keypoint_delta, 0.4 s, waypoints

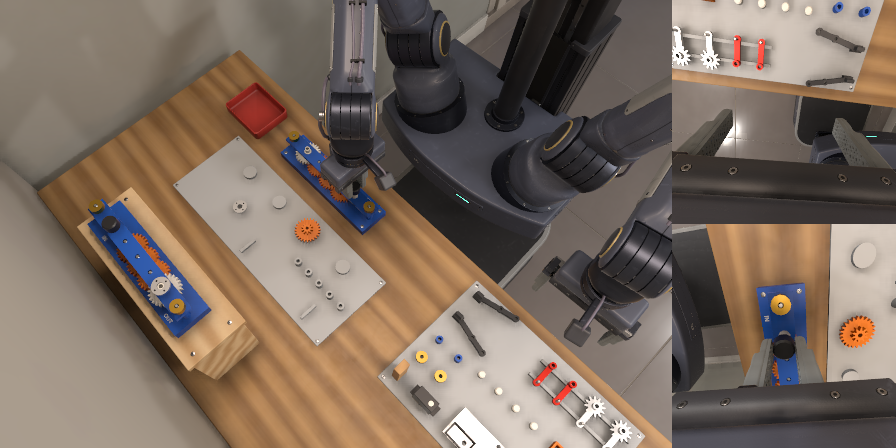R -7 902 477, 0 100 0, -74 0 -67, 23. L 322 821 214, 0 100 0, -70 0 71, 110. Base. Camera 990, -4 91 41, 100 4 0

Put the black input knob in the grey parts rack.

R453495475496501496503500502 L504499502498500500498500500 B499500500
